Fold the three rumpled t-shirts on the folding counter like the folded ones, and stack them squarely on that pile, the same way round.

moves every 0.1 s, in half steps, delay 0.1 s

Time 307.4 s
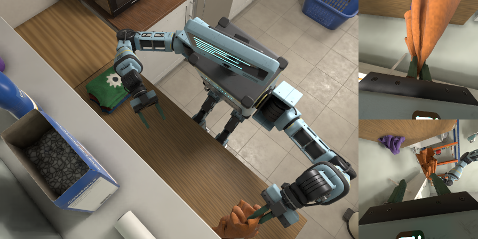C568 R482737343550521416586500552066e439748461 L558704250428554457552502415007e652727291

L454424570495520511500
L450436573495520508500
L446438575495520508500
L444438576496520510500
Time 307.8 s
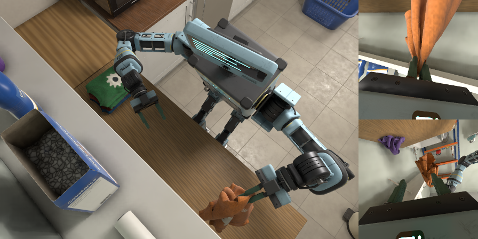C568 R482737343550521416586500552066e439749461 L548689265419547466539502408007e645720290

L440438578496520510500e457460497
L436442580494518510500
L437446579494518510500
L445460565497516508500
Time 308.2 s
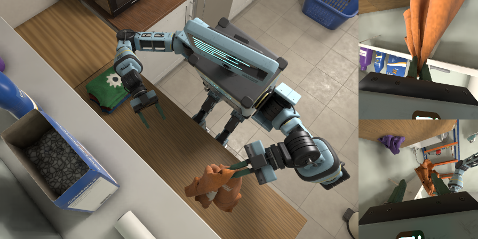C568 R482736343550521416586500552066e439748461 L534676281412541476526500403007e635712289

L462468547499512506500
L480484525
hold
hold
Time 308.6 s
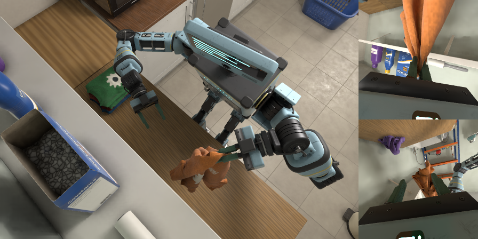C568 R482737343550521416586500552066e439749461 L527670290409538482519500402007e627707289

hold
hold
hold
hold
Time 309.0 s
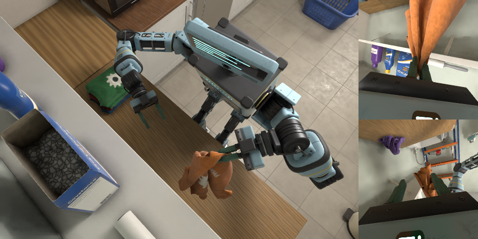C568 R482737343550521416586500552066e439749461 L527671290409537482519500402007e627707289

hold
hold
hold
hold
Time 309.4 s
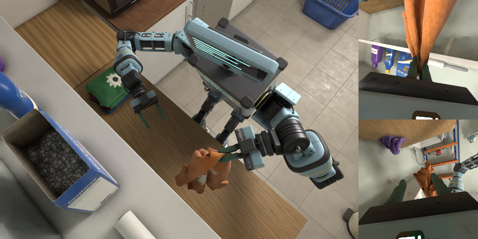C568 R482737343550521416586500552066e439749461 L527671290409537482519500402007e627707289

hold
hold
hold
hold
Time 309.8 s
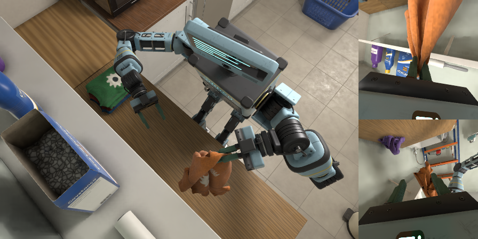C568 R482737343550521416586500552066e439749461 L527671290409537482519500402007e627707289

hold
hold
hold
hold
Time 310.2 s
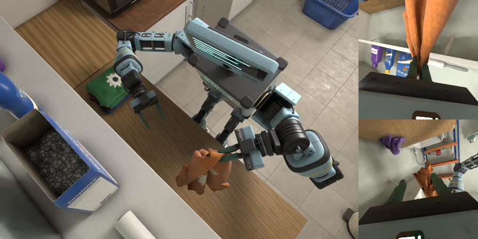C568 R482737343550521416586500552066e439749461 L527671290409537482519500402007e627707289

hold
hold
hold
hold
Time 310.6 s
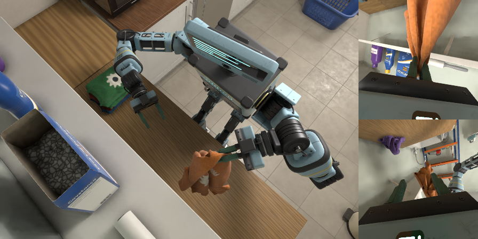C568 R482737343550521416586500552066e439749461 L527671290409537482519500402007e627707289

hold
hold
hold
hold
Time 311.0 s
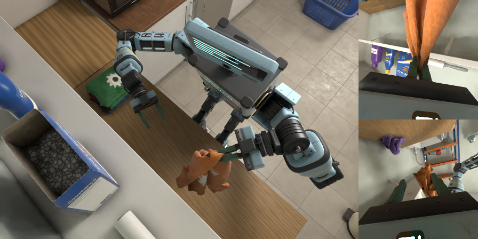C568 R482737343550521416586500552066e439749461 L527671290409537482519500402007e627707289

hold
hold
hold
hold
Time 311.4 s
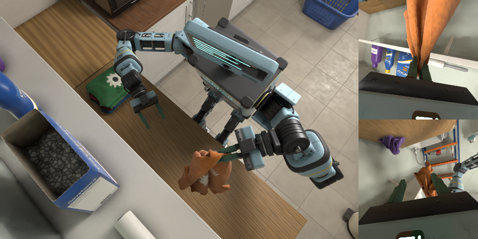C568 R482737343550521416586500552066e439749461 L527671290409537482519500402007e627707289

hold
hold
hold
hold
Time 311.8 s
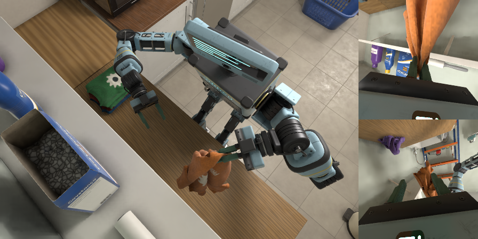C568 R482737343550521416586500552066e439749461 L527671290409537482519500402007e627707289

hold
hold
hold
hold
hold
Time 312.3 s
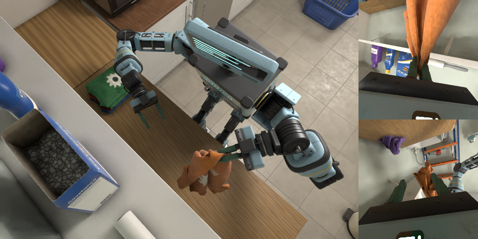C568 R482737343550521416586500552066e439749461 L527671290409537482519500402007e627707289

hold
R514506490497500498500e496512488 Le493506500
R530512479495500497503
R544518466493502496500
R555514457489504495493
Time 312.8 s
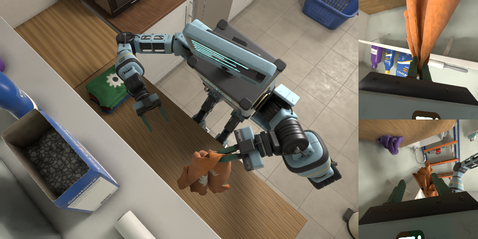C568 R486738340550518416586500551069e438751458 L527671290409538482519500402007e626709288

R556522455489504495500
R554518458490504496500
R554516458492502495500e506534440 L500500500
R555514457490502494496e517580428
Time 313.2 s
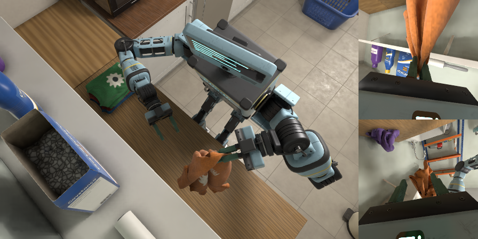C568 R498742331549510413587501549061e438750448 L527671290409537482519500402007e626708289

R552514450489504495500
R551512449489506495500
R549506451487506494500
R549508451488504493497
